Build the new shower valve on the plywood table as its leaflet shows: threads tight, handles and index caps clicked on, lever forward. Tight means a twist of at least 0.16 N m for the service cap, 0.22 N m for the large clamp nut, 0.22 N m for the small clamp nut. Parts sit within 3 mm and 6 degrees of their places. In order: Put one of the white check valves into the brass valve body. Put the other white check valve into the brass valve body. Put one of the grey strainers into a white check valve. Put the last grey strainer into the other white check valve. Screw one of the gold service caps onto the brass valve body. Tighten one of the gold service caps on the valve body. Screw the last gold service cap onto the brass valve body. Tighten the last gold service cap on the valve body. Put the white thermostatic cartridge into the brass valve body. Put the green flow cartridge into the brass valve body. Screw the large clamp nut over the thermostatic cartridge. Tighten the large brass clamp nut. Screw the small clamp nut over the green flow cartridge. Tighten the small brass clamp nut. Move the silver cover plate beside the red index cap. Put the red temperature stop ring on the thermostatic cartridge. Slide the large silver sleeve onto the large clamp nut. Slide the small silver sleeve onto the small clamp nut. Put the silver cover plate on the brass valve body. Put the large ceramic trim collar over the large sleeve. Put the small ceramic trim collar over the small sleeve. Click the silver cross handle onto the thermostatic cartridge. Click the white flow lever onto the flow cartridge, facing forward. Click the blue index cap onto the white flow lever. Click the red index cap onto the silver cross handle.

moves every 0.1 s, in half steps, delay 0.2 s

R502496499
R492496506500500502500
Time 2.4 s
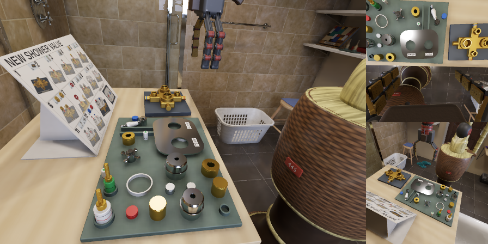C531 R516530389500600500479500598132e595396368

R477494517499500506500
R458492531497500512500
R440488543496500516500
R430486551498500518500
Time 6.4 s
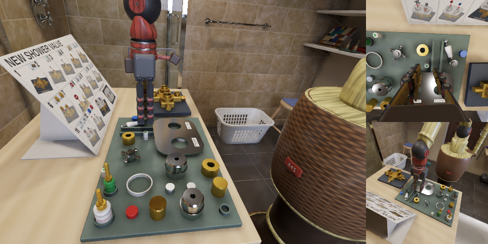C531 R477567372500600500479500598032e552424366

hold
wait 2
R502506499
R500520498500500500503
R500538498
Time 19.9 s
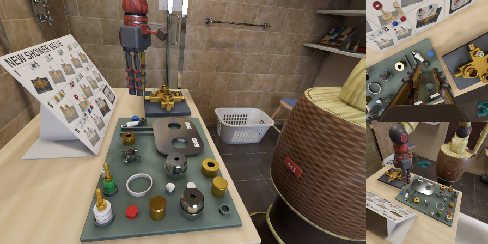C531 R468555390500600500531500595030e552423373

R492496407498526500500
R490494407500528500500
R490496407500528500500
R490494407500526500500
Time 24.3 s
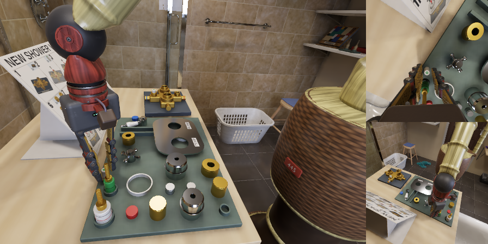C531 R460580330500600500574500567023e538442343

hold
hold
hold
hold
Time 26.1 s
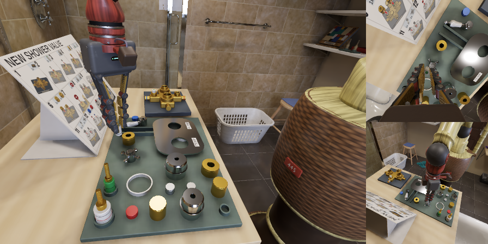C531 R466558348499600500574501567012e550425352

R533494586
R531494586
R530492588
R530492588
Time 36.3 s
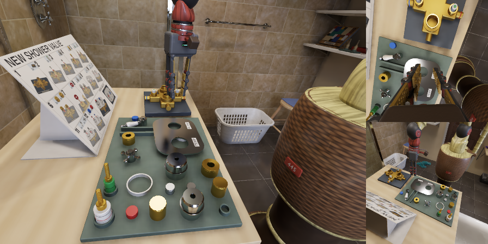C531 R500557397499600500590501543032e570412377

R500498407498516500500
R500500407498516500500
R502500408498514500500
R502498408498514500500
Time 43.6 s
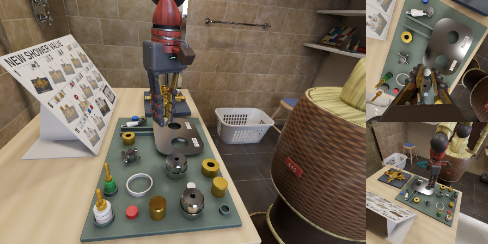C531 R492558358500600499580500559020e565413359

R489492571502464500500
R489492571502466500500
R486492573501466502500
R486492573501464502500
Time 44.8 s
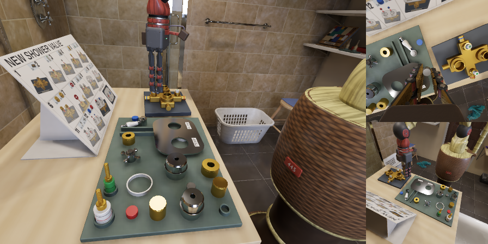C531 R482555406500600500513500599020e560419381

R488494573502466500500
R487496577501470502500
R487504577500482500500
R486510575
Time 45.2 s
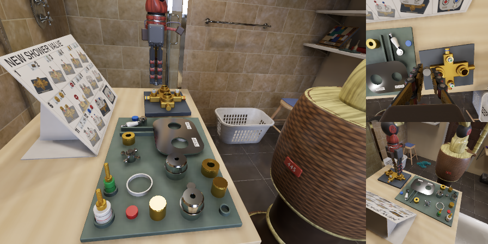C531 R478554425500600500484500599020e557424391

R487510563
R493506546
R499498522503500503500
hold
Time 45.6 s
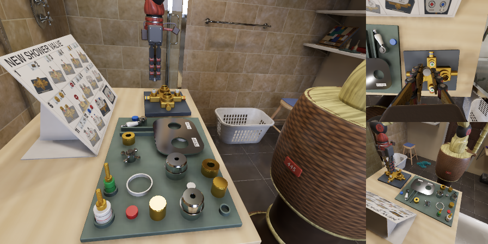C531 R475557440501600499479501598020e554431399

hold
hold
hold
hold
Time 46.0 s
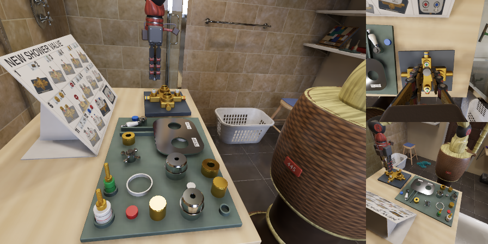C531 R475556442499600500479499598020e554431399

hold
hold
hold
hold
R501496496
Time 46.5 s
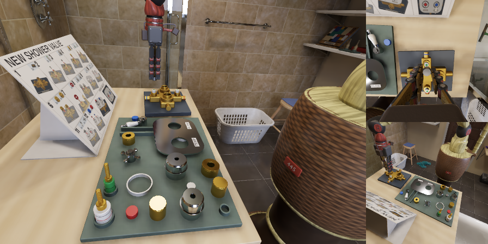C531 R475557442499600500479500598020e554431399

R501496494
hold
hold
hold
R502502499
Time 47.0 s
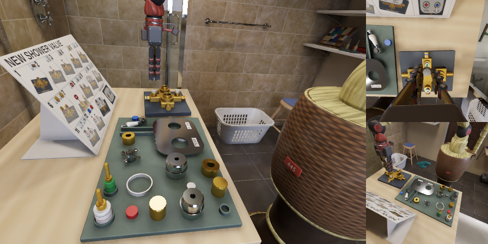C531 R475557441500600500479500598020e554431399

R502510499
R502518500
R502522500498500500500
R504526501
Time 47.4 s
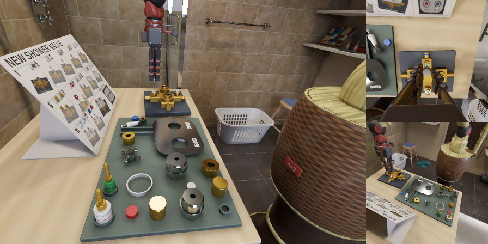C531 R475559441500600500479500598020e553432399

R504526499
R504518499
R502512499
hold
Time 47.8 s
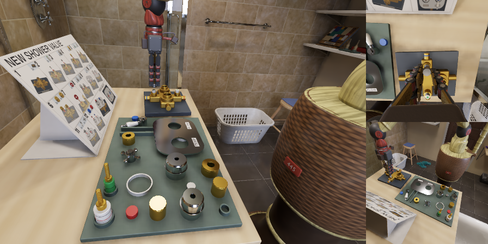C531 R475565442500600499479501598020e551436401

R502500499
hold
hold
hold
hold
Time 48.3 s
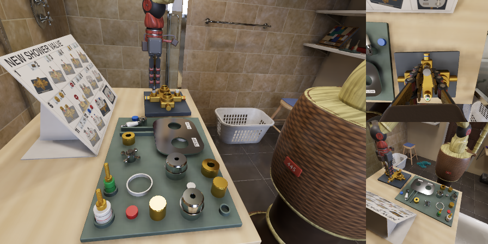C531 R475566442500600499479501598020e551436401

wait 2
R500496498
R500498498
R500500498
R502502499
R502500499
R502500499
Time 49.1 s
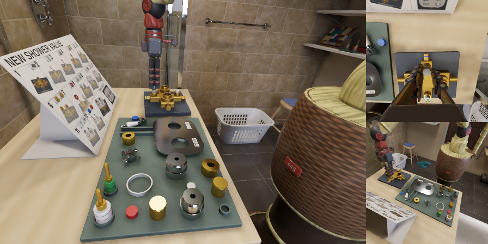C531 R475567442500600499479501598020e551437401

R502500499
R502502499
R502502499
R502502499
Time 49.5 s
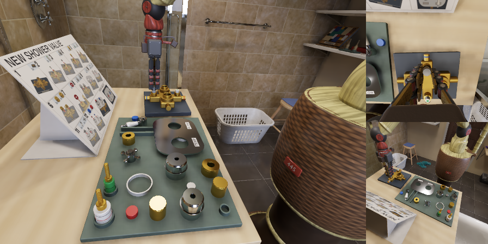C531 R475568442500600499479501598020e550438401

R502500499
R502500499
R502502499
R502502499
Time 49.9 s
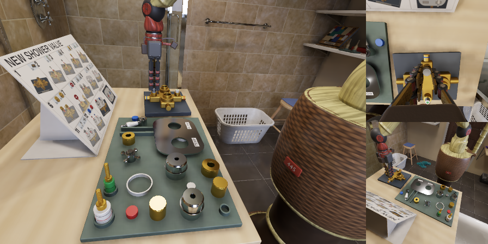C531 R474569442500600499479501598020e550438401

R502502499
hold
R503502497
hold
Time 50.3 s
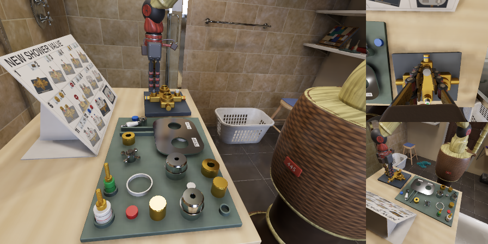C531 R474570442500600499479501598020e550439402

hold
hold
R502500499500500500515
R502500499500500500510
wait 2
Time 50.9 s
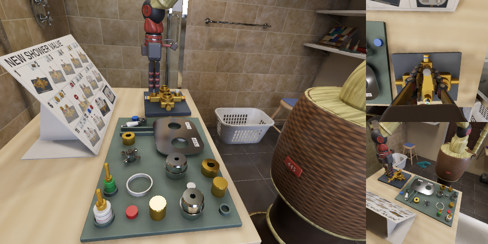C531 R474570442500600500479500598020e549439401

hold
hold
R505494497
hold
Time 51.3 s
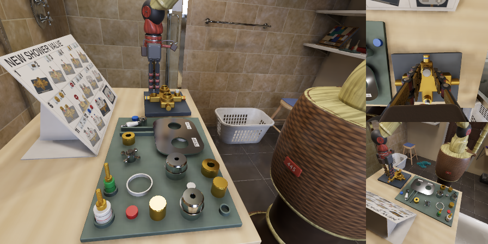C531 R474571442500600500479500598030e549439402

hold
hold
R502476499
R502454499
R504434493
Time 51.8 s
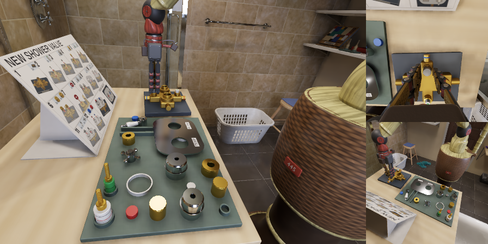C531 R475571441500600500479500598030e550438401

R510430484500498500500
R515446463500484500500
R521470439500470500500
R526490420500464498500
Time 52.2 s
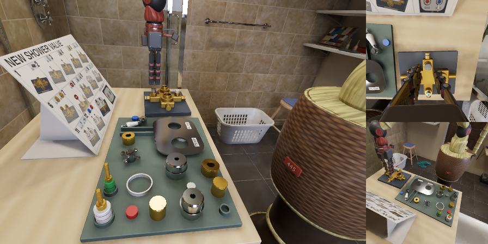C531 R476558439499600500477500597030e555429397

R527494414500464500500
R529498412498464500500
R531498415498464500500
R528498416500464500500
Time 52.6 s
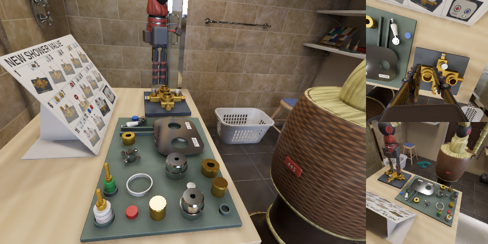C531 R480556425500600500455499589030e558424390

R529498414500464500500
R527498412498464500500
R529498412499464498500
R527496416500464500500
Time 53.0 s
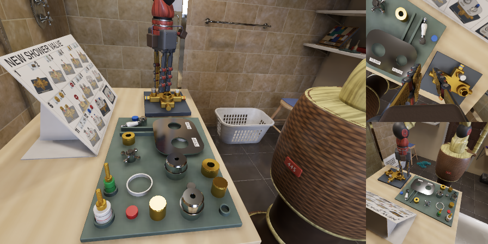C531 R486556407499600501433499574030e562418381

R529498414500464500500
R529498414498464500500
R529498414498462500500
R529498414498462500500
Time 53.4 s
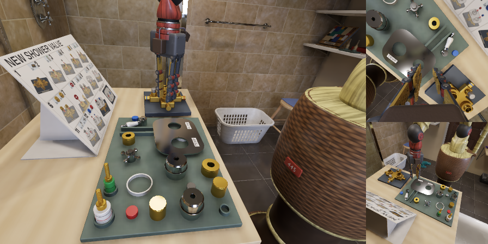C531 R492557386500600501414499550030e567413370

R529500412498464500500
R527500414500464500500
R527500414500464500500
R527498414498464500500
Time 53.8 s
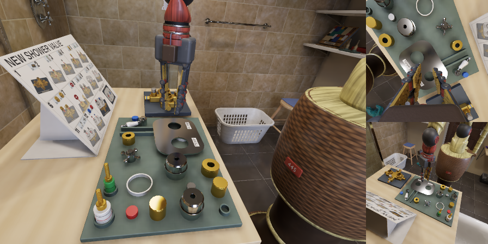C531 R498557367500600501403499524030e570411361

R531500415498464500500
R529498414498464500500
R529498414498464500500
R528504416498468500500
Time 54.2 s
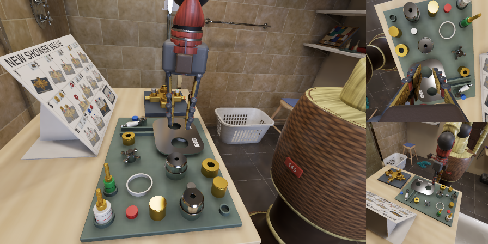C531 R504558348499600501400499497030e574409352

R528514420498476500500
R526530428498486500500
R521544439
R513548464
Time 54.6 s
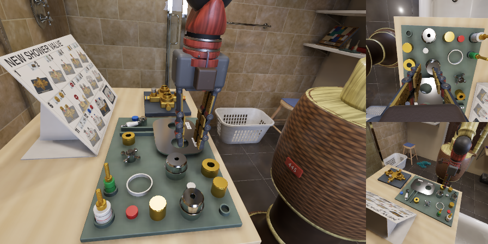C531 R509559332499600501403500477030e575409346

R505542489
R501522502
R503506505
hold
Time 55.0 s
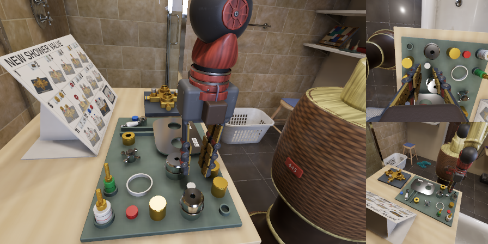C531 R512570323500600501403500475030e570415340

hold
R500496502
hold
hold
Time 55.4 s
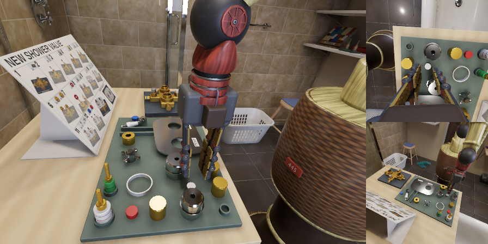C531 R512570323499600500403500475030e570415340

hold
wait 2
R501498504
R501498506
hold
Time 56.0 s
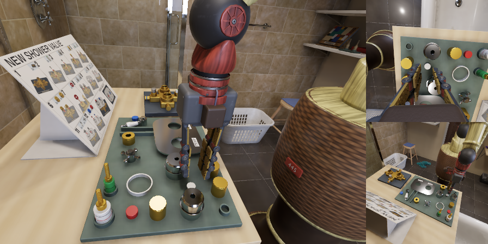C531 R512570324500600500403500475030e570415341

hold
hold
R502504500
R500514502500502500500
R500524502500504500500
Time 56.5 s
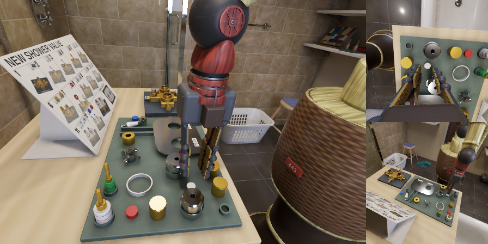C531 R512570324499600500403500475030e569415341

R498530501498504500500
R500534502498504500500
R501532502
R502526500
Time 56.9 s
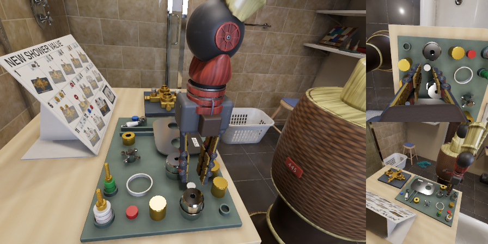C531 R511577324500600500403500478030e565420340

R502516500
R503508503
hold
hold
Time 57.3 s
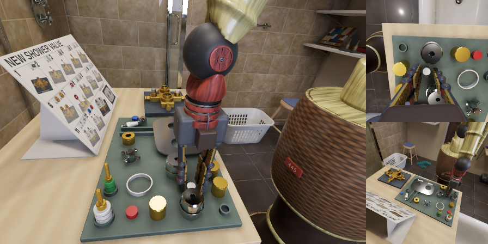C531 R511582324500600500402500478030e562423339

hold
R501496502500500500485
hold
hold
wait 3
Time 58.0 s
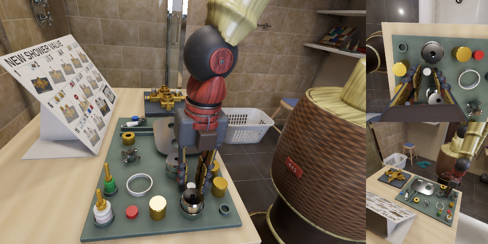C531 R511582324500600500402500478029e562422339

hold
hold
hold
hold
